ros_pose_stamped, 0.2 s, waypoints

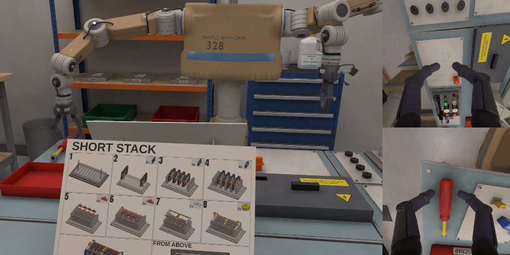R 252 -661 30, 0 0 -100, -14 99 0, 46, tips 0 -31 146, 0 31 147. L 348 330 226, 0 0 -100, 100 0 0, 24, tips 0 20 146, 0 -20 146. Base. Camera 1551 25 537, -94 -12 -32, -13 99 1
right_pose: {position: {x: 0.2522, y: -0.6613, z: 0.0297}, orientation: {x: 0.071, y: -0.997, z: -0.002, w: 0.002}}
right_gripper: {position: 0.0459}
right_thumb: {thumb_x: 0.0000, thumb_y: -0.0315, thumb_z: 0.1458}
right_index: {index_x: 0.0000, index_y: 0.0310, index_z: 0.1467}
left_pose: {position: {x: 0.3476, y: 0.3298, z: 0.2262}, orientation: {x: -0.709, y: -0.705, z: 0.000, w: 0.000}}
left_gripper: {position: 0.0242}
left_thumb: {thumb_x: 0.0000, thumb_y: 0.0203, thumb_z: 0.1457}
left_index: {index_x: 0.0000, index_y: -0.0204, index_z: 0.1462}
base: {forward: 0.0000, left: 0.0000, turn_left: 0.000}

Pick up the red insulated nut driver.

right_pose: {position: {x: 0.2520, y: -0.6609, z: 0.0151}, orientation: {x: 0.071, y: -0.998, z: 0.000, w: 0.001}}
right_gripper: {position: 0.0460}
right_thumb: {thumb_x: 0.0000, thumb_y: -0.0310, thumb_z: 0.1458}
right_index: {index_x: 0.0000, index_y: 0.0311, index_z: 0.1466}
left_pose: {position: {x: 0.3472, y: 0.3305, z: 0.2262}, orientation: {x: -0.713, y: -0.702, z: 0.004, w: -0.001}}
left_gripper: {position: 0.0237}
left_thumb: {thumb_x: 0.0000, thumb_y: 0.0204, thumb_z: 0.1456}
left_index: {index_x: 0.0000, index_y: -0.0205, index_z: 0.1461}
base: {forward: -0.0001, left: 0.0008, turn_left: 0.000}
